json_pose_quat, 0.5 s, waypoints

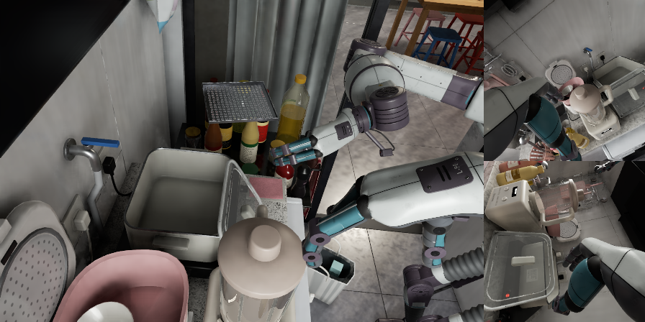R 742 10 274, 71 -26 -66, 56 78 30, 75, tips 22 10 153, 30 106 155, 6 106 154. L 687 421 491, 0 0 -100, -100 0 0, 119, tips 21 14 152, 30 -130 154, 6 -130 154. Camera 857 675 853, 0 -73 -68, -99 -7 8
{"right": {"position": [0.742, 0.010, 0.274], "rotation": [0.414, 0.335, 0.846, 0.013], "gripper": 0.075, "thumb": [0.022, 0.010, 0.153], "index": [0.030, 0.106, 0.155], "middle": [0.006, 0.106, 0.154]}, "left": {"position": [0.687, 0.421, 0.491], "rotation": [0.000, -0.707, 0.707, 0.000], "gripper": 0.119, "thumb": [0.021, 0.014, 0.152], "index": [0.030, -0.130, 0.154], "middle": [0.006, -0.130, 0.154]}}

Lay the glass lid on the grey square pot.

{"right": {"position": [0.752, 0.069, 0.210], "rotation": [0.526, 0.182, 0.830, 0.023], "gripper": 0.059, "thumb": [0.022, 0.018, 0.153], "index": [0.030, 0.097, 0.155], "middle": [0.006, 0.097, 0.154]}, "left": {"position": [0.686, 0.421, 0.492]}}
